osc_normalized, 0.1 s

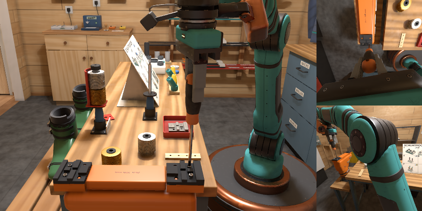R 830 -175 1113, 0 2 -100, -83 -55 -1, 31. Camera 1338 -55 1292, -87 -33 -37, -36 93 1

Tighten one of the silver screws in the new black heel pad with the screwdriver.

[0.000, 0.000, -0.003, 0.000, 0.001, -0.319, 0.61]
